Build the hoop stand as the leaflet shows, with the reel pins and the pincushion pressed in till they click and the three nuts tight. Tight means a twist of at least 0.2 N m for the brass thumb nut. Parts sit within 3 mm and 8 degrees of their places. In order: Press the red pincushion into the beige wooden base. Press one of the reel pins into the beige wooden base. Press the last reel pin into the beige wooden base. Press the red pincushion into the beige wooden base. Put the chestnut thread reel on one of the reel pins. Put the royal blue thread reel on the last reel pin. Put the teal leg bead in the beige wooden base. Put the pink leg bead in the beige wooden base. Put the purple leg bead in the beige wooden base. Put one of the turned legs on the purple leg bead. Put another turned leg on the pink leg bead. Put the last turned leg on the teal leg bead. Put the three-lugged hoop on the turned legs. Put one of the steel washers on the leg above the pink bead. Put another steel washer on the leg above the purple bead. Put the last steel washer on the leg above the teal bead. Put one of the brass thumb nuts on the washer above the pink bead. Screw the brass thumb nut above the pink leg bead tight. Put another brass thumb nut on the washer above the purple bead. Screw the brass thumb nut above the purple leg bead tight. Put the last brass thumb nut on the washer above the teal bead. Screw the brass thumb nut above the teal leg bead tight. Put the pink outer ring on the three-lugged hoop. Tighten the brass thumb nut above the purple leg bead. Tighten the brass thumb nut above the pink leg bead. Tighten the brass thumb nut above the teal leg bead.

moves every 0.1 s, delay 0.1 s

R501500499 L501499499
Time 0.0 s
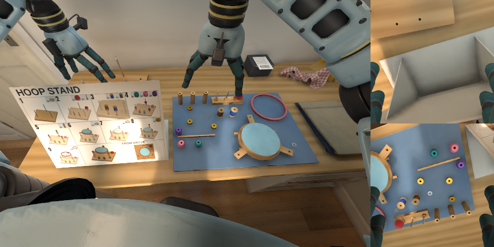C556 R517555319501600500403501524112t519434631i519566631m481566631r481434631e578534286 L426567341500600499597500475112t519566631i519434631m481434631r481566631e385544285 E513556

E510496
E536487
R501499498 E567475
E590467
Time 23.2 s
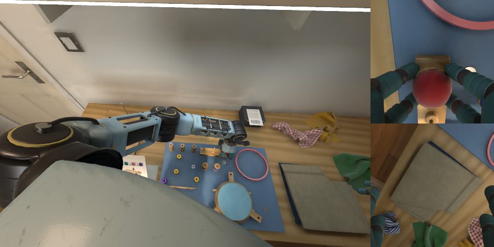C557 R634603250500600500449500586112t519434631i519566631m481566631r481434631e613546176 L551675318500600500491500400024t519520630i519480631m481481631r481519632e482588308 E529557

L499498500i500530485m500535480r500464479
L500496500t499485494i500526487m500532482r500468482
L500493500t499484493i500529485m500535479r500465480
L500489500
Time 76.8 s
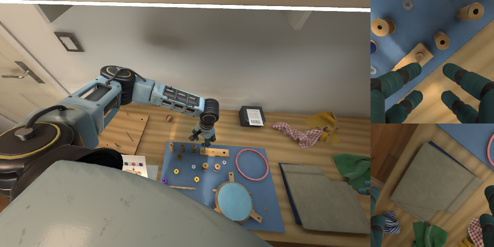C557 R634603250500600500449500586112t519434631i519566631m481566631r481434631e613546175 L522651326500600500436500577022t518519631i519481631m481481631r481519631e449569329 E529557

L516517498
L508520498
L501522498
L498522499
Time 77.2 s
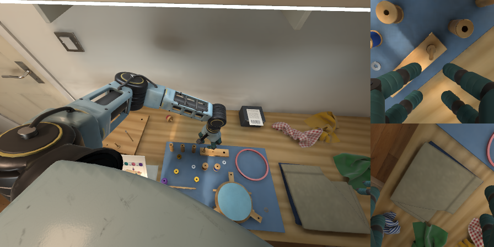C557 R634603250500600500449500586112t519434631i519566631m481566631r481434631e613546175 L528658325500600500436500577022t518519631i519481631m481481631r481519631e457573327 E529557

L498519499
L499515500
L499510499
L499507499
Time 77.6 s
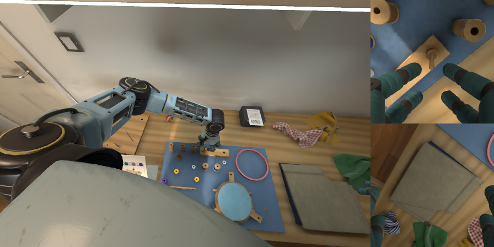C557 R634603250500600500449500586112t519434631i519566631m481566631r481434631e613546175 L529665325500600500436500577022t518519631i519481631m481481631r481519631e459577325 E529557

hold
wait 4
L498499500
hold
hold
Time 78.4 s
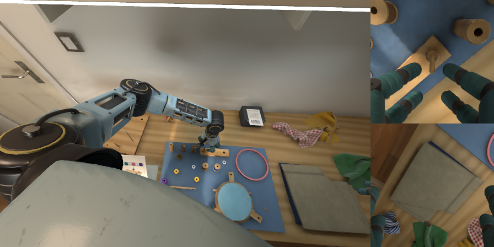C557 R634603250500600500449500586112t519434631i519566631m481566631r481434631e613546175 L529666325500600500436500577022t518519631i519481631m481481631r481519631e459577325 E529557

hold
L498503499t501499500m500501500
L498507499
L498510498t500497499i500503499m500504499r500496499
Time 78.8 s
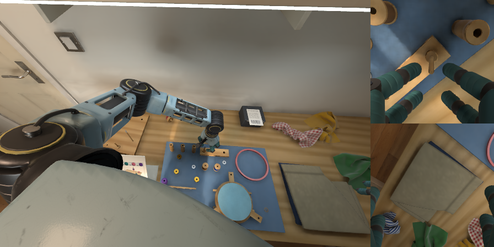C557 R634603250500600500449500586112t519434631i519566631m481566631r481434631e613546175 L528666325500600500436500577022t519519631i519481631m481481631r481519631e459577325 E529557

L498510498t500499500i500499500m500501500r500501500
L498509498t500497499i500503499m500504499r500497499
L498509498t500501500i500499500m500499500r500501500
L499509499t500498499i500503499m500503499r500497499
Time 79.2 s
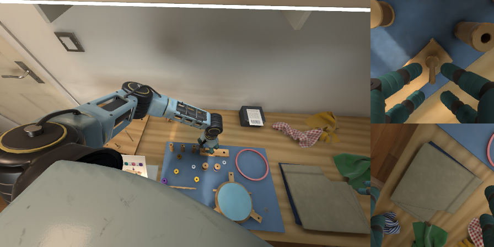C557 R634603250500600500449500586112t519434631i519566631m481566631r481434631e613546175 L528670324500600500436500577018t519516631i519482630m481484630r481517630e460579324 E529557

L500509500t500501501i500501501m500499501r500500501
Lt500498500i500502500m500503500r500498500
Lr500498500
Lt500501500i500500501m500498501r500501501
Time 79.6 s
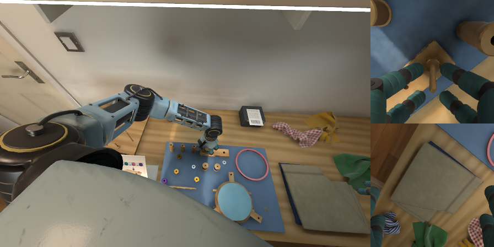C557 R634603250500600500449500586112t519434631i519566631m481566631r481434631e613546175 L528673324500600500436500577016t519516631i519483630m481485631r481516630e461581323 E529557

Lm500497501
hold
Lt500496500i500505500m500505500r500495500
hold
Lt500495500i500505500m500506500r500494500
Lt500495500i500505500m500506500r500495500
Lt500495500i500505500m500505500r500495500
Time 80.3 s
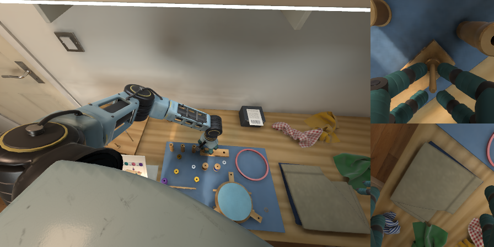C557 R634603250500600500449500586112t519434631i519566631m481566631r481434631e613546175 L528673324500600500436500577009t519512631i519487631m481488631r481512631e461581323 E529557

Lt500495500i500505500m500506500r500495500
Lt500501500i500501500r500495500
Lt500495498i500508497m500507497r500494497
Lt500490495i500515492m500513492r500487492
Lt500487493i500520489m500518489r500482489
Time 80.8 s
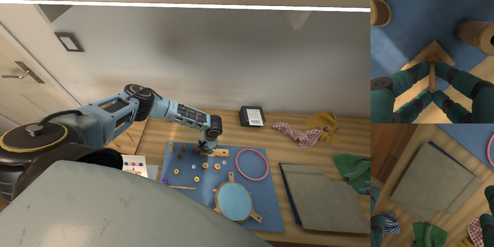C557 R634603250500600500449500586112t519434631i519566631m481566631r481434631e613546175 L528673324500600500436500577002t519509631i519491631m481494631r481507631e461581323 E529557

L498500499i500519490
Lt500488494r500483491
Lt500488495
L499499499
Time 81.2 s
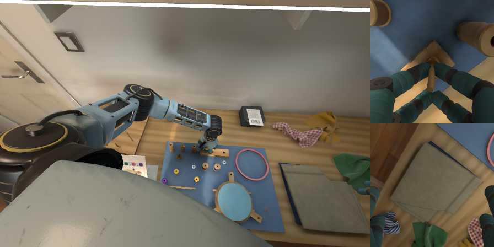C557 R634603250500600500449500586112t519434631i519566631m481566631r481434631e613546175 L528673324500600500436500577000t519508630i519492631m481495630r481506630e461581323 E529557

L499497499
L499494499
L499490499t500490496i500516492m500514492r500486493
L499485499t500494498i500510496m500509496r500491496e498491506
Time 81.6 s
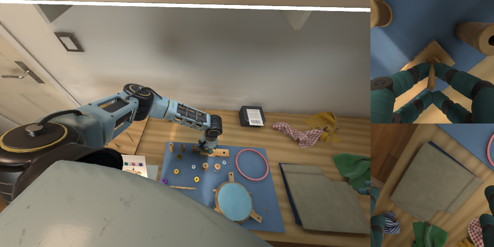C557 R634603250500600500449500586112t519434631i519566631m481566631r481434631e613546175 L528672324501600501436500577000t519508630i519492631m481495630r481506630e461580323 E529557

L499481500t500495498i500508496m500507497r500493497e498489507
L499477501
L499473501t500493497i500511495m500509495r500491496
L499468500t500492496i500513494m500511494r500489494
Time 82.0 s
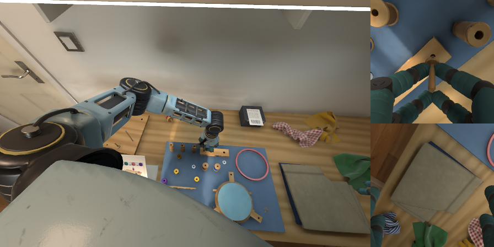C557 R634603250500600500449500586112t519434631i519566631m481566631r481434631e613546175 L528664324501600501436500577001t519509631i519491631m481495631r481506630e459577325 E529557

L499464499t500491496i500515493m500513493r500487494
L494464499499499500500t500490495i500517492m500515492r500485492
L488465500499497500500t500489495i500519490m500517491r500484491
L478469501500495500500t500488495r500483491
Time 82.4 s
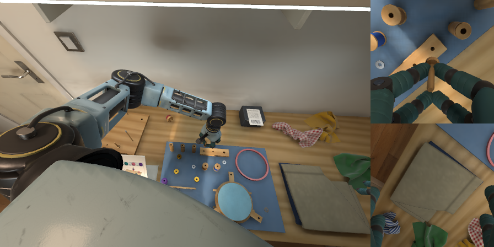C557 R634603250500600500449500586112t519434631i519566631m481566631r481434631e613546175 L527652324501600501435500576000t519508630i519491631m481495630r481506630e456572328 E529557

L470474502500493501500i500519490
L461481503500490501500
L455486504499487501500e458486500
L449489503499486500500
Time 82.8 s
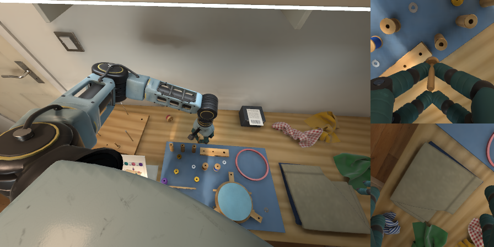C557 R634603250500600500449500586112t519434631i519566631m481566631r481434631e613546175 L517643325501600501428500569000t519508630i519491631m481495630r481506630e445567330 E529557

L445490503499485500500
L444492504500485501500
L444493504500485501500
L444493504499485501500
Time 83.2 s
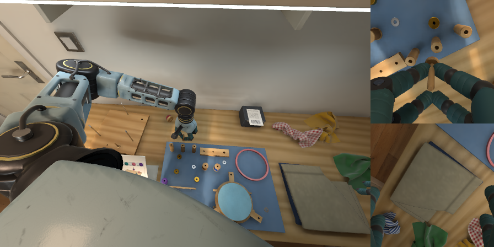C557 R635603250500600500449500586112t519434631i519566631m481566631r481434631e614546175 L498640327501600501417500555000t519508630i519491631m481495630r481506630e427562327 E529557

L443492505499485501500
L443493506499485501500
L443494506500485501500
L444494505500485500500
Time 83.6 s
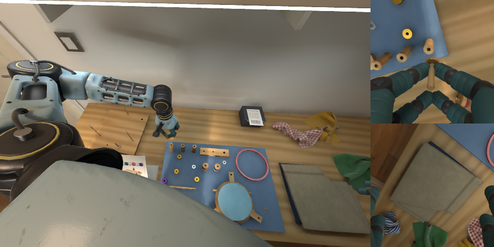C557 R635603250500600500449500586112t519434631i519566631m481566631r481434631e614546175 L478637329501600501408500539000t519507630i519491631m481495630r481506630e409557319 E529557

L446493504500485500500
L446493503500485501500t500491496i500517492m500515493r500486493
L447494504500484501500t500490495i500519491m500516491r500484492
L448497503500484501500t500493497i500513494m500511495r500489495
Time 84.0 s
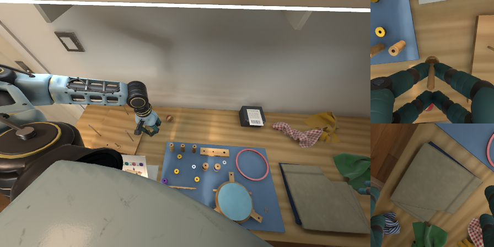C557 R635603250500600500449500586112t519434631i519566631m481566631r481434631e614546176 L459635331501600501402500521000t519507630i519491631m481495630r481506630e395550305 E529557

L449499503500483500500t500496498i500509496m500507496r500493497
L450500502500483500500m500507497e484488465
L450499502500482501500e486490466
L451499501500482501500
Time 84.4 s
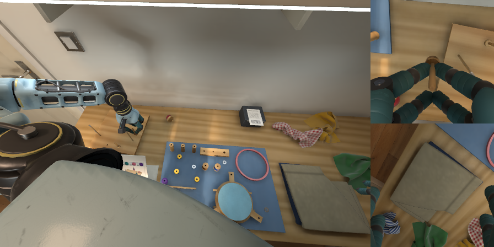C557 R635603250500600500449500586112t519434631i519566631m481566631r481434631e614546176 L440634332501600501400501499001t519509631i519492631m481494631r481506630e387544292 E529557

L451499501500482500500
L452499500500483500500
L451498501500483501500
L451497501500483501500
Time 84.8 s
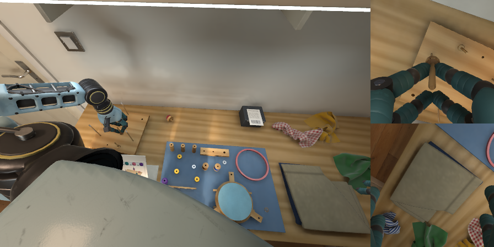C557 R635603250500600500449500586112t519434631i519566631m481566631r481434631e614546176 L423634333501600501403501477001t519509631i519492631m481494631r481506630e383540281 E529557

L450497501500482500500e497496478
L451498501500482500500e498498481
L453499500500482500500e499499485
L455501501500483501500e499500490
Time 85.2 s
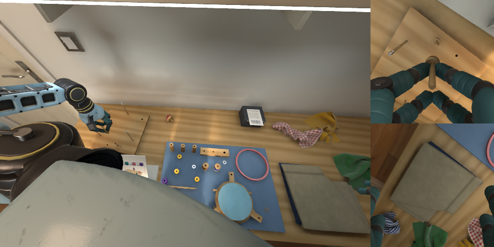C557 R635603250500600500449500586112t519434631i519566631m481566631r481434631e614546176 L405633333500600501410501456001t519509631i519492631m481494631r481506630e382538273 E529557

L457503502500484501500
L463510502500487501500
L471516501500490501500t500493498i500511496m500510496r500491496
L480524501500493501500t500492497i500512494m500512494r500489495
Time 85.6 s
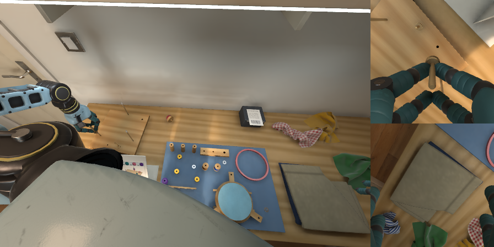C557 R635603250500600500449500586112t519434631i519566631m481566631r481434631e614546176 L391636334500600500420500440001t519508631i519492631m481494631r481506630e382539270 E529557

L487531499500495500500t500491496i500514493m500513493r500487494
L494536499t500490495i500516492m500515492r500485492
L498537498t500489495i500518491m500517491r500484491
L499536499t500489495r500483491
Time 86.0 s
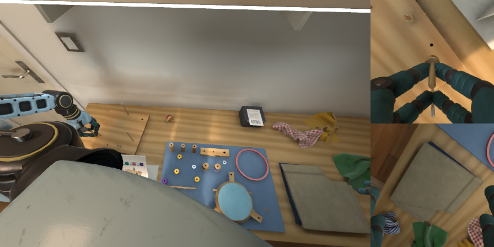C557 R635603250500600500449500586112t519434631i519566631m481566631r481434631e614546176 L386647334500600500423500436000t519508630i519492631m481495630r481506630e382541276 E529557

L499534500i500518490m500517490
L500531500t500489495i500517491
L500526500r500483491
L500520500
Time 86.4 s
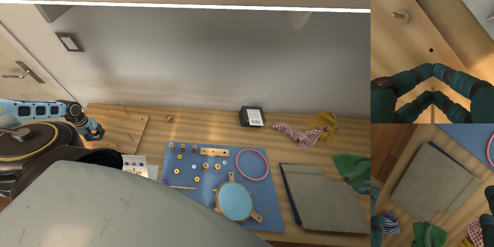C557 R635603250500600500449500586112t519434631i519566631m481566631r481434631e614546176 L386660334500600500423500436000t519506630i519495630m481495630r481506630e384545285 E529557

L499515500
L499510500
L500507499
hold
